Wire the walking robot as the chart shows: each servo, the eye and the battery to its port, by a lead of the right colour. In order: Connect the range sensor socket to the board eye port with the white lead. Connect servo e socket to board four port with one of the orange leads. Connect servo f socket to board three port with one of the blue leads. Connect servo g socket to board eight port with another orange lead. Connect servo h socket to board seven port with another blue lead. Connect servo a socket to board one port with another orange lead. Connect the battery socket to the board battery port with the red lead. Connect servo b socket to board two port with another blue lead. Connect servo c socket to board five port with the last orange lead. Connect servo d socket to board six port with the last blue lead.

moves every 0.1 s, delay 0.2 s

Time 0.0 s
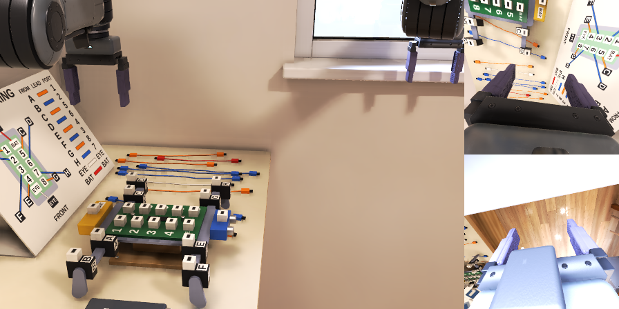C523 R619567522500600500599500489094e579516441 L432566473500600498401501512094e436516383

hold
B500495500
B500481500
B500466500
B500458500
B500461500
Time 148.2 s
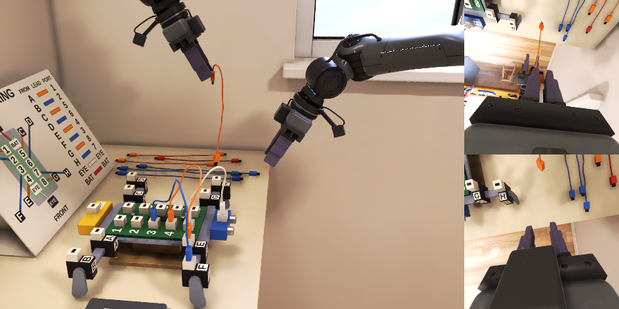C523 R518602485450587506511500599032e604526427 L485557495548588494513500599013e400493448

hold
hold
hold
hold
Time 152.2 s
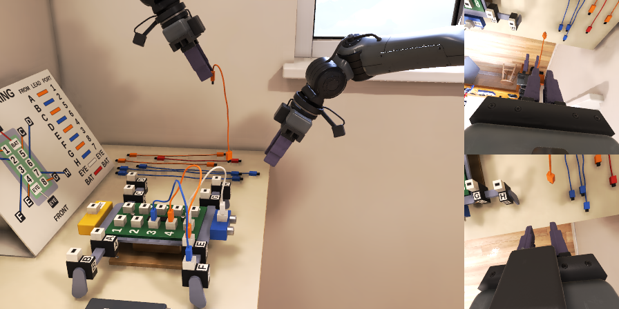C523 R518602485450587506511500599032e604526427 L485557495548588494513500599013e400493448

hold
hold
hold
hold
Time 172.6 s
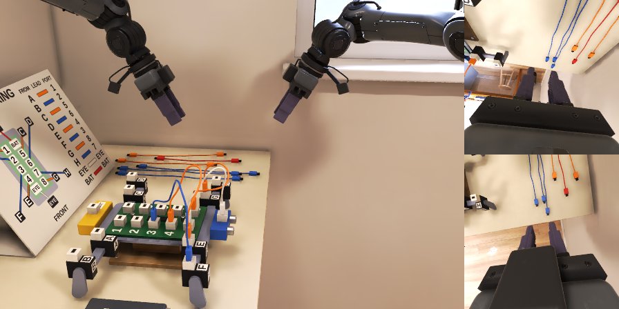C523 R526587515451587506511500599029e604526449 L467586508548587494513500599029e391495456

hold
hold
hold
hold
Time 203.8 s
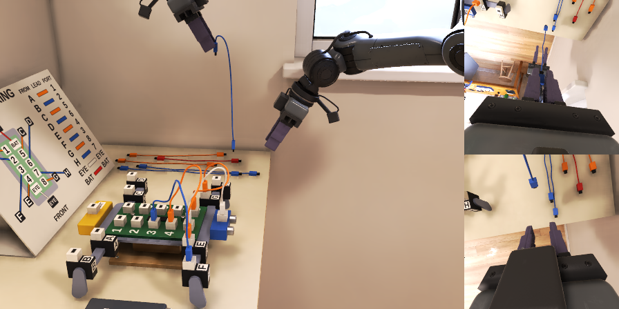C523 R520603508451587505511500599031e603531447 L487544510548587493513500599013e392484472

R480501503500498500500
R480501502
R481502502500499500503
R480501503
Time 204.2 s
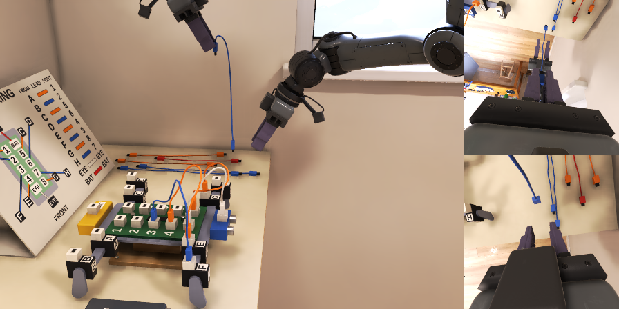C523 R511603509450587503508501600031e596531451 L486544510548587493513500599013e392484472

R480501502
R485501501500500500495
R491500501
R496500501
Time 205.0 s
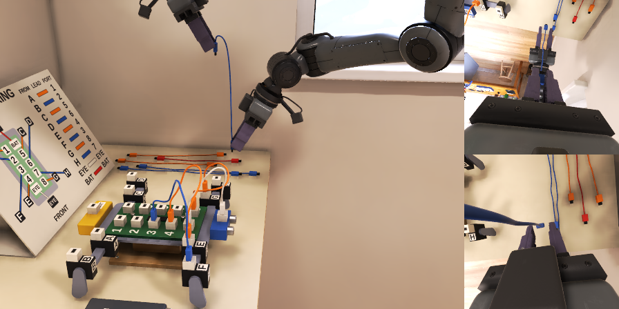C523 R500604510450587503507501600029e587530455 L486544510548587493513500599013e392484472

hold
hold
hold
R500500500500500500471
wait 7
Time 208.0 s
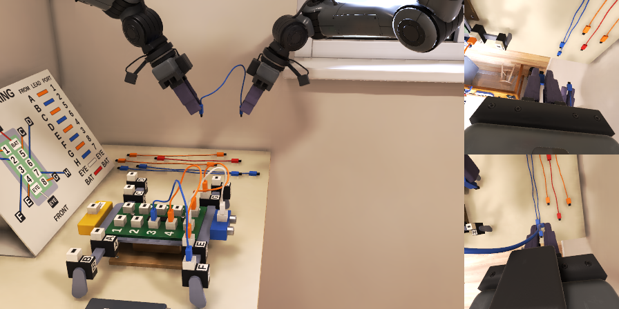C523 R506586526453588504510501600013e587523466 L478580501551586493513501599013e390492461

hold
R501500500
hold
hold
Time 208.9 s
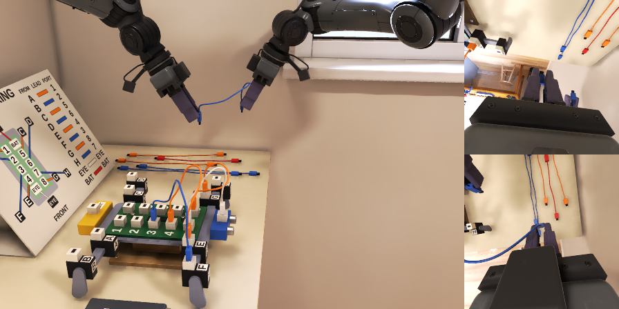C523 R506584527454589504510500600013e587522467 L477582500551586493512500599013e390493460

B451503500
R499501498501501500500 B444504500
R500501499 B440504500
B439504500
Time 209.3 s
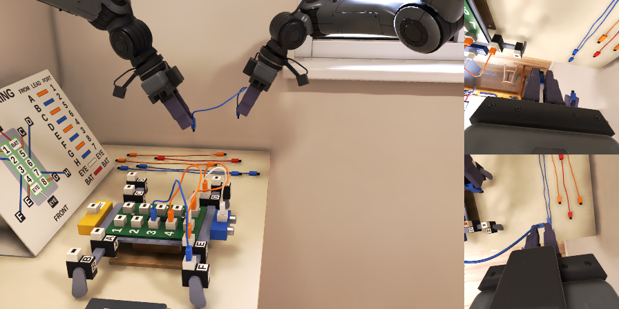C523 R503584511454589504510501600013e584522452 L474582485551586493513500599013e387493445

B442504500
B449504500
B457503501
B468502501
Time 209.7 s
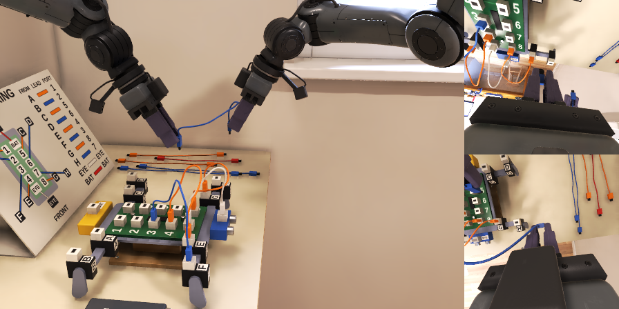C523 R498584485454589505511500599013e579522425 L469583458551586493512501599013e382493418

B481502500
hold
hold
hold
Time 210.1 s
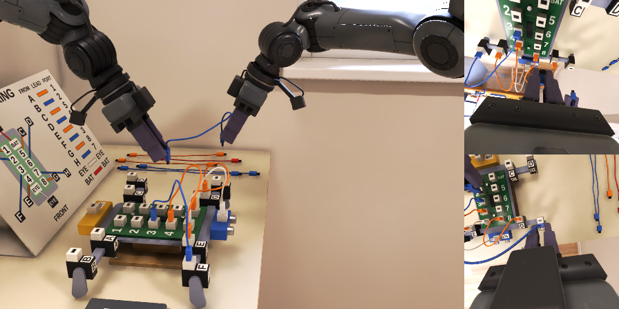C523 R495584470454589505511500599013e576522410 L466583443551586493512501599013e379493403

hold
hold
hold
hold
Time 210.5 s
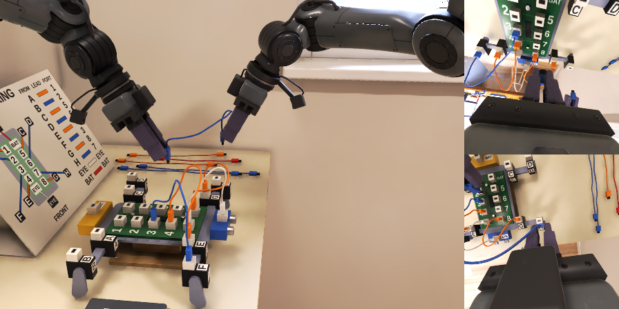C523 R495584471454589505511500599013e576522411 L466582444551586493512500599013e379493404

R499503499 L501503498
R497506498 L503506495
R496510497 L506511492
R495513497 L507514491
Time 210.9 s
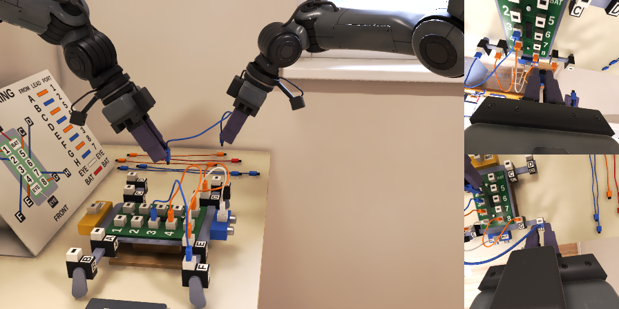C523 R494585470454589505511500599013e576522410 L466583443551586493512500599013e379493404

R496515497 L507517491500500501500
R496516497 L505518493
R497516498 L504518495501499501500
R498515499 L502518497
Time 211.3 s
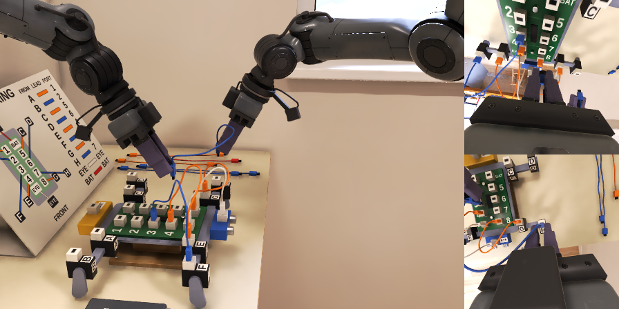C523 R492591469454589505510500599013e574523409 L469590440551586493513501599013e381497403

R499515499500500501500 L500518498
R500514500 L500517499
R500511501 L500514500
R500507500 L500509500
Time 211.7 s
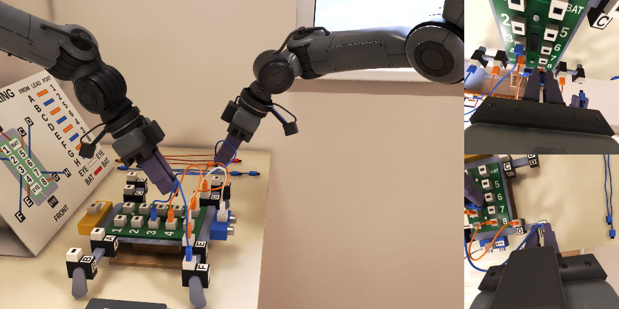C523 R492598469453588505511500599013e573524408 L470598438550586494512500599013e383501402

R500504500 L499505500
R500503499 L499503500
hold
hold
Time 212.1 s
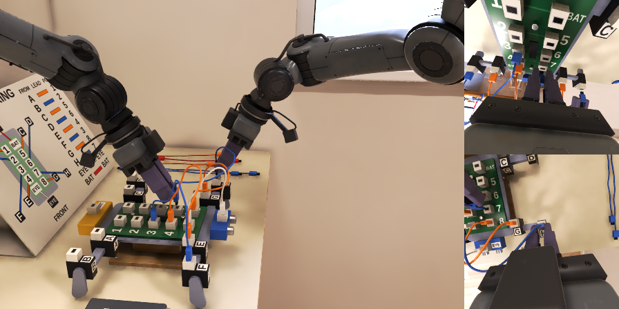C523 R491601469453588505511500599013e572524408 L470602438550586494512500599013e384503402

hold
hold
L500500501
R500500501 L500500502
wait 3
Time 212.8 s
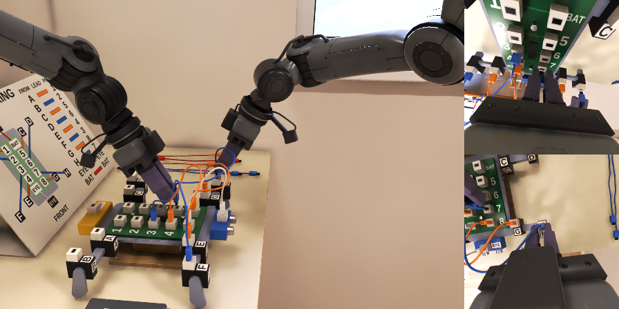C523 R491601469453588505511500599013e572524408 L470602439550586494512500599013e385503402

R500501500 L501501500
R500502500 L501502499
R499503500 L501502499
R499503500 L500502499
R500502500500500499500 L500502500
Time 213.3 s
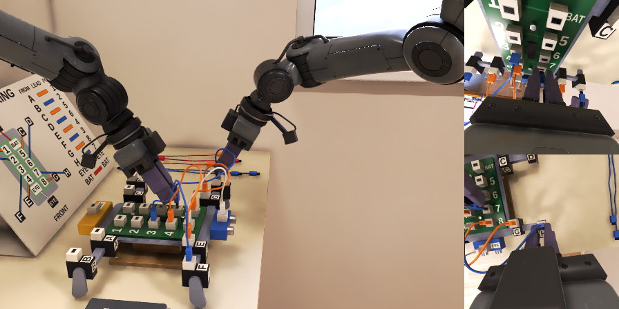C523 R491601469453588505511500599013e572524408 L470602439550586494512500599013e385504402

R501502500 L500503500
R500503500 L500503500
R500504500 L500504500
R501504500 L500504500
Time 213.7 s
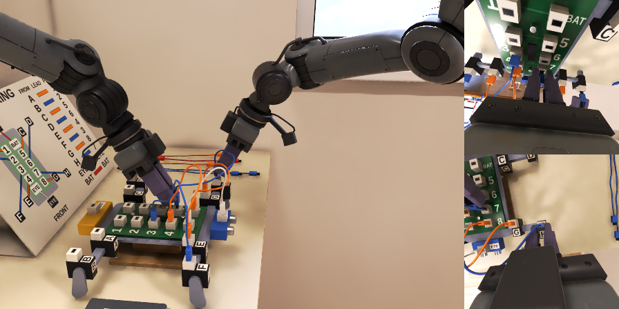C523 R491602469454588505511500599013e571524408 L470603439550586494512500599013e385504402

R501505500 L500505500
R500507500 L500506500
R500507500 L500506500
R500507500 L500506500500500501500
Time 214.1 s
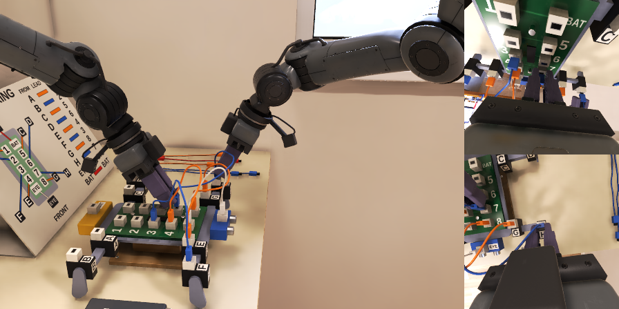C523 R491603469453588505510500599013e571524408 L470604439551586494512500599013e386505402

R500506500 L500505500
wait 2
R500506500
R500507500
hold
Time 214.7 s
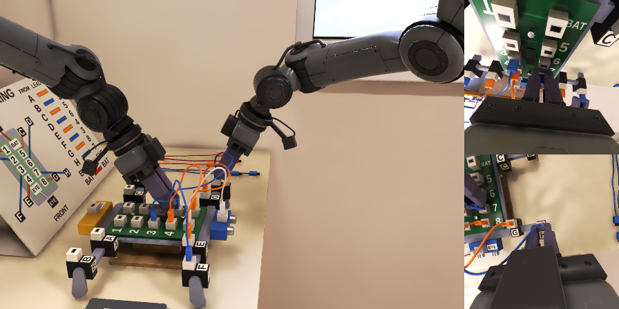C523 R491604469453588505510500600013e571524409 L470605439551586494512500599013e386505403

R501508500
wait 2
R500504500 L500502500
R500501500 L500500500
R500499500 L500498500
R500498500 L500496500
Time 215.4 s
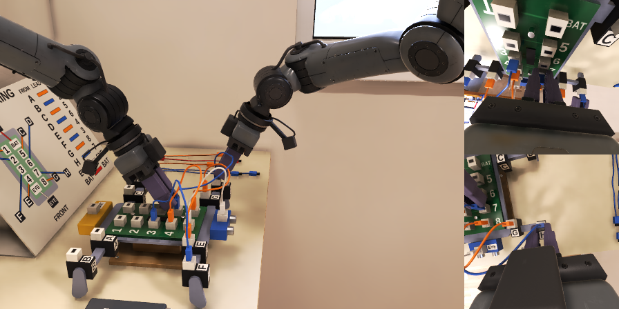C523 R491604469453588505510500600013e571524408 L470605439550586494512500599013e386505403

hold
hold
hold
hold
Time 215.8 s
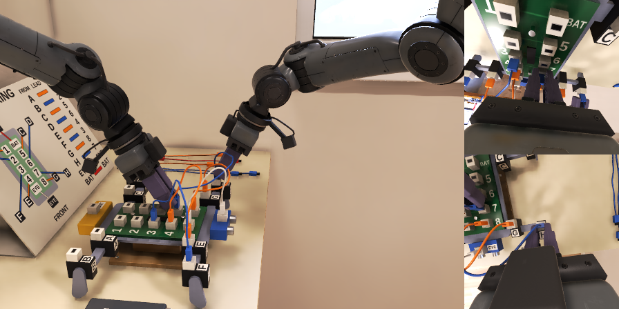C523 R491604469454589505511500599013e571524408 L470605439549587494512500599013e386505403

L500500501
L500502500
L500504500
L500505500
L500506500
hold
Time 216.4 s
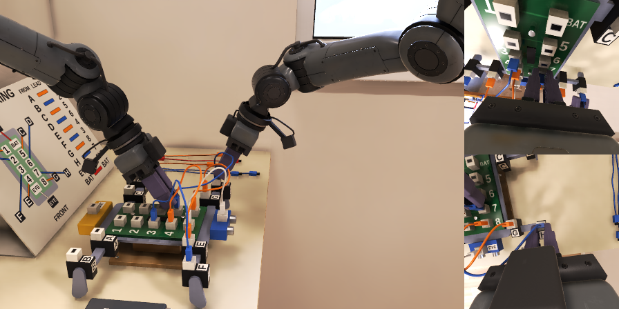C523 R491604469454589505511500599013e571524408 L470605439550586494512500599013e386505403

L501505500
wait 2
L501503500
L501501500
L501500500
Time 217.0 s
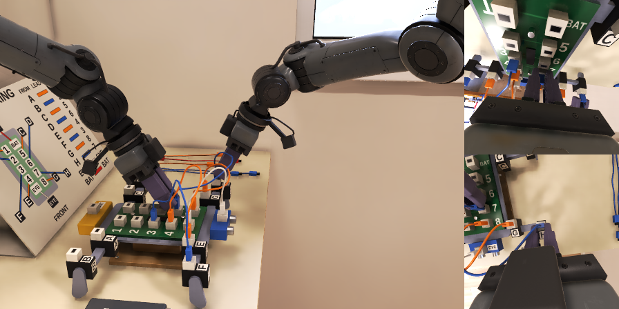C523 R491604469454589505511500599013e571524408 L470605439551586494512500599013e386505403

L501499500
hold
hold
R500499500
R500501501500500501514 L500500500500500499515
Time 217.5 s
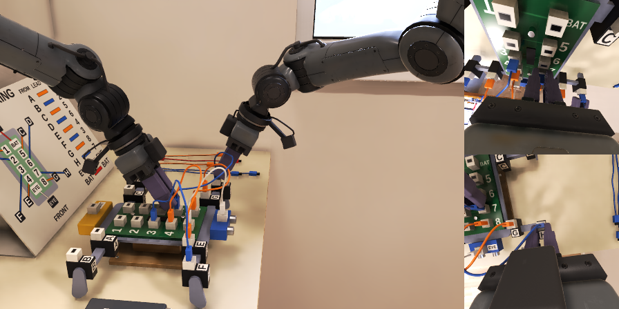C523 R491604469454589505511500599013e571524408 L470605439549587494512500599013e386505403

R500501501500500501512 L500500500500500499512
hold
hold
hold
hold
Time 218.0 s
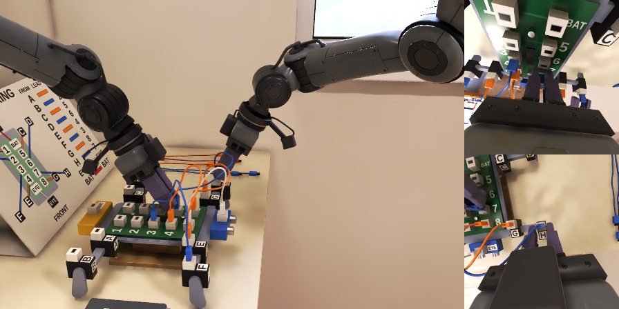C523 R491604469453588505511500599027e570524409 L470605439550586494512500599014e386505403

R501501499
hold
hold
hold
R502495500 L498495500
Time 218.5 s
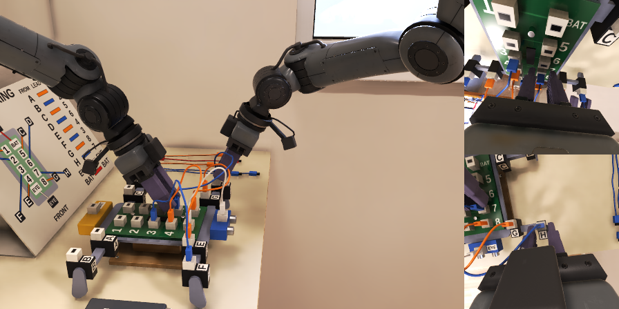C523 R491604469453588505511500599025e571524408 L470605439550586494512500599025e386505403

R505488499500500500503 L495489500500500500503
R508478499 L491480501
R510472499500500500504 L489473501500500500504
R513476500 L487474502
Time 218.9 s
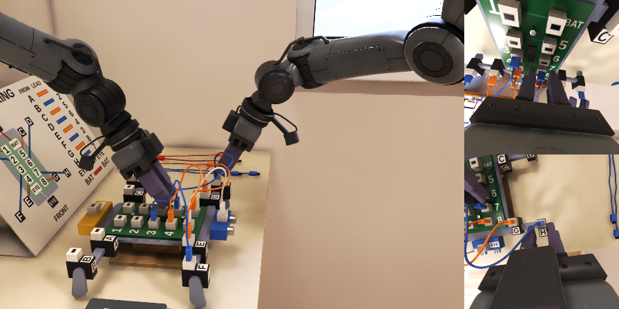C523 R493601469453588505511500599025e572524408 L469602439550586494512500599025e385504402

R517485500 L486480504499501501500
R523491501499500501500 L485484508
R527493503499500502500 L485486512
R531496504 L484489516500500501500
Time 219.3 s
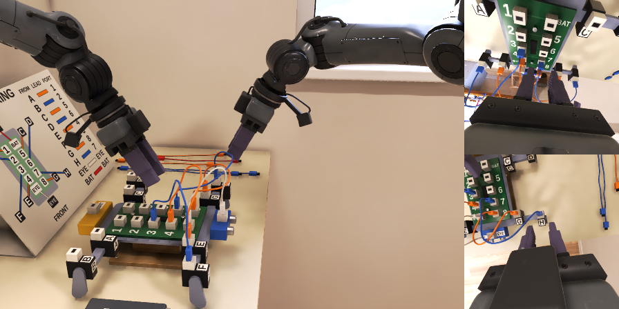C523 R499592468453588505511500599029e579524407 L463592440549587493512501599029e379496401

R533497504500500501504 L485493518
R528498504 L488496516
R520499503500500501500 L491498511500501501500
R510500501
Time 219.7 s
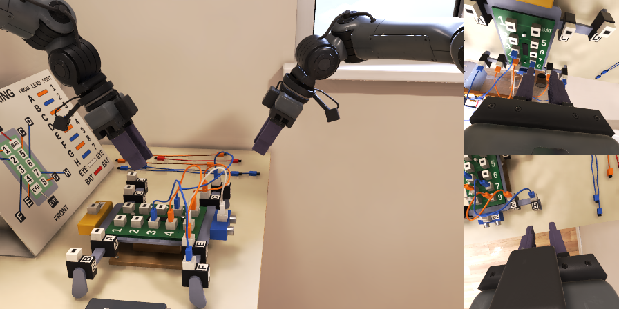C523 R513589470452587505511500599029e588524406 L456587447548587493512501599029e378492403

R503500501500500500497 L499500502
hold
hold
hold
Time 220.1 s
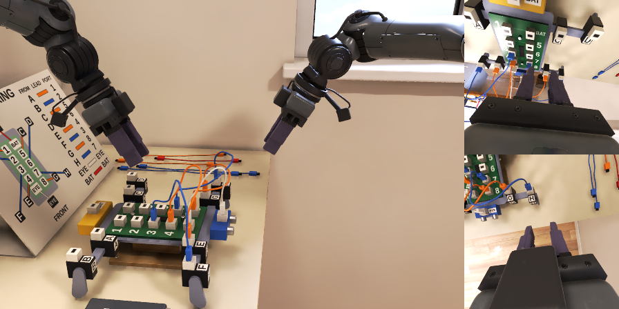C523 R517589471451587505511500599033e591523405 L454587449548588493513501599029e378492404

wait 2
R500500499 B501500500
hold
R500501498 B502500500
R499500497 B503499500
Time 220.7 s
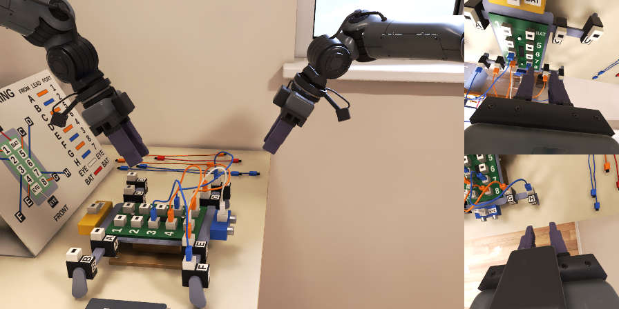C523 R517589471451587505511500599030e591523405 L454587449548588493513501599029e378492404

R499500497 B504499500
R499500496 B504499500
R498500495 B505499500
R498500494 B506499500
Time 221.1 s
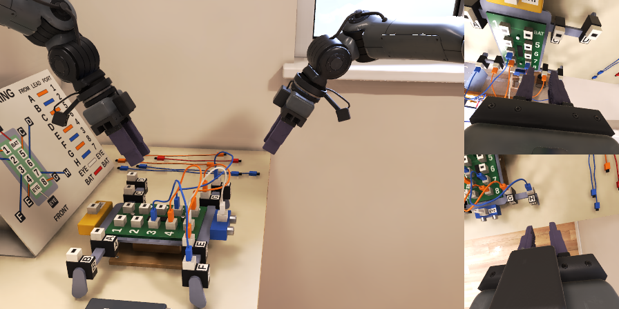C523 R517589471451587505511500599030e592524405 L455587451548588493513501599029e379492405

R498500494 B508499500
R497500492 B508499500
R497500491 B509499500
R498500490 B510498500
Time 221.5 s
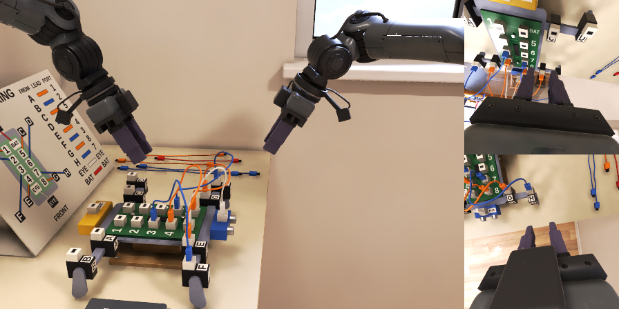C523 R517590471451587505511500599030e593525406 L455587453548588493513501599029e380492408

R497500491 B510498500
R497500490 B511498500
R496500488 B512498500
R497500489 B513498500
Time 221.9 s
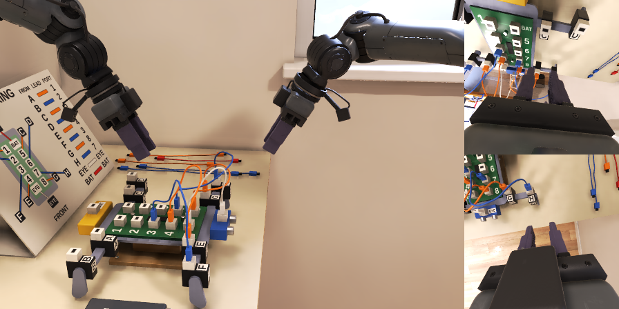C523 R517589471451587505511500599030e595526408 L457587458548588493513501599029e381492412

R497500488 B513498500
R496500486 B513497500
R495500486 B514497500
R496500486 B515498500
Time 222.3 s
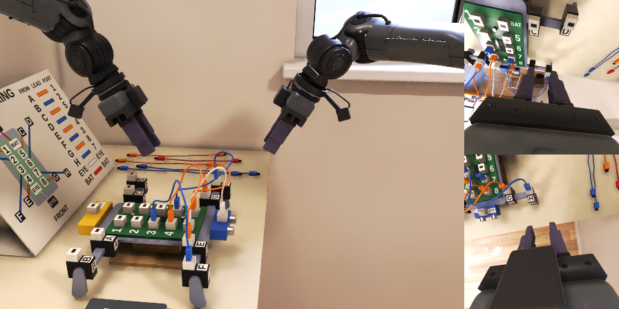C523 R517589471451587505511500599030e598528409 L458587463548588493513501599029e382492417

R496500487 B515498500
R495501485 B515497500
R496501484 B516497500
R496500485 B516497500
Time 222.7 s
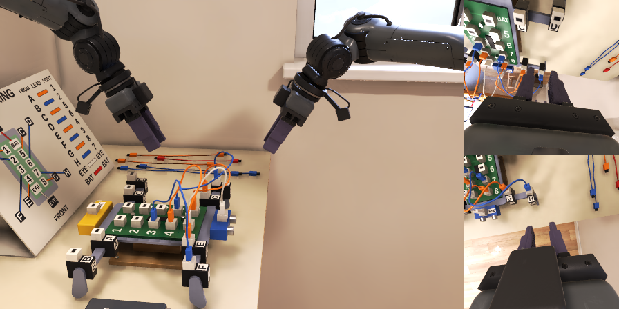C523 R517589471451587505511500599030e600530412 L460587469548588493513501599029e384492423

R495499486 B516497500
R495500484 B517497500
R495501484 B517497500
R495500485 B517497500
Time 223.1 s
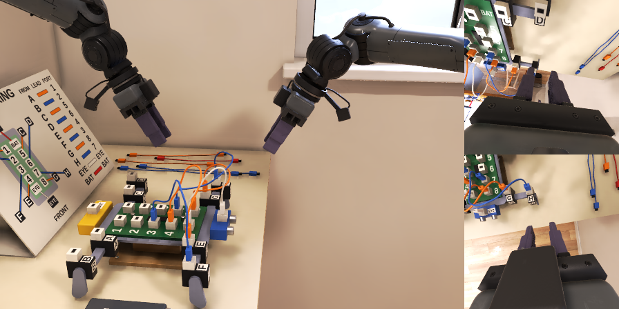C523 R517589471451587505511500599030e603531414 L462587476548588493513501599029e386492430

R495500484 B517497500
R495500483 B517497499
R495499484 B516497499
R495500484e499504486 B516498500
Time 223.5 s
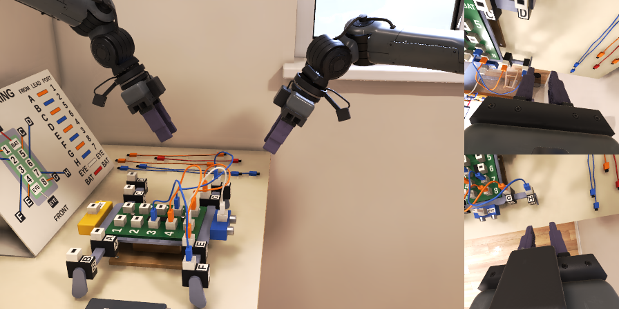C523 R517590472451587505511500599030e606533417 L464587483548588493513501599029e389492438

R495500484 B516498501
R494500485 B516497500
R496500486 B516497500
R496500485 B516497500
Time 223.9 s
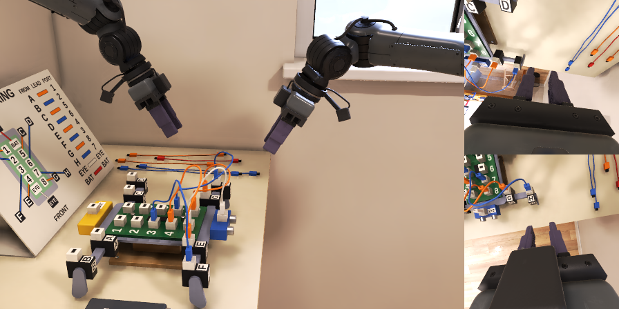C523 R517589471451587505511500599030e608534419 L466587490548588493513501599029e391492445

R495500486 B516497500
R496500486 B515497500
R497500486 B514498500
R496501486 B513498500
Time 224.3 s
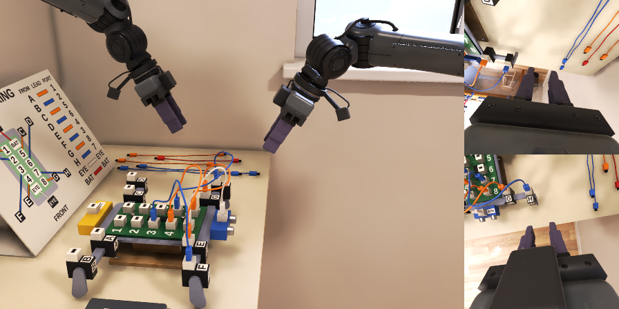C523 R517589472451587505511500599030e611535422 L468587497548588493513501599029e393492452

R495500487 B513498500
R497500488 B513498500
R497500490 B512498500
R496500489 B511498500
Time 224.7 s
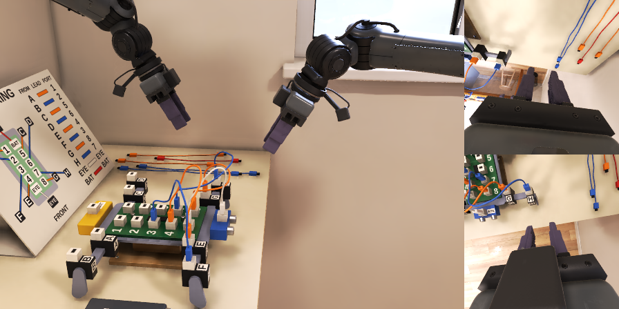C523 R517589472451587505511500599030e613535424 L470587503548588493513501599029e394492458

R497500489 B511498500
R497500491 B510498500
R497500492 B509498500
R497500491 B508498500
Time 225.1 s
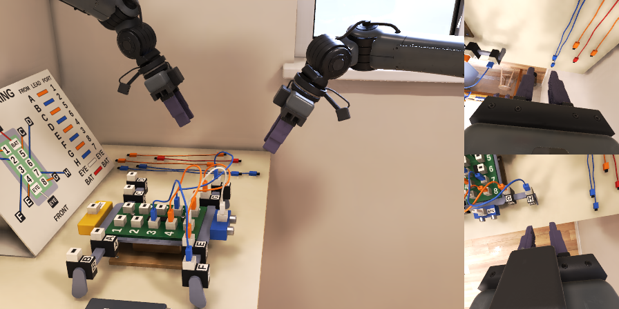C523 R517590472451587505511500599030e615536426 L472587508548588493513501599029e396492463

R498500492 B508499500
R499500495 L500500500 B507499500
R498500495 B506499500
R499500494 B505499500
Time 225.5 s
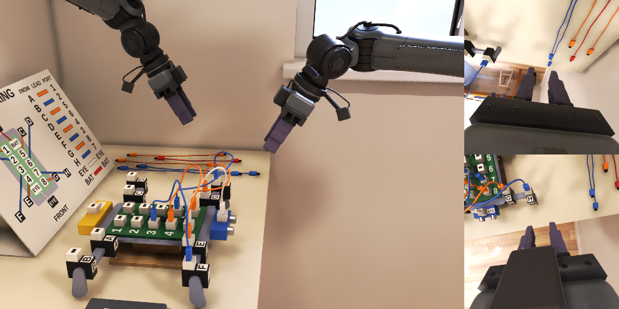C523 R517589472451587505511500599030e616536427 L473587512548588493513501599029e397492466

R499500496 B504499500
R499500498 B503500500
R499500498
B501500500
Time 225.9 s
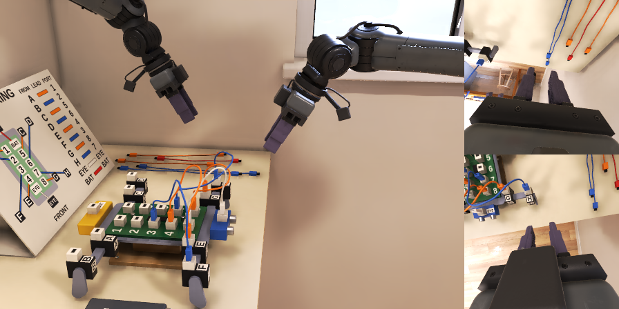C523 R517589473451587505511500599030e617536428 L473587514548588493513501599029e398492468

hold
hold
hold
hold
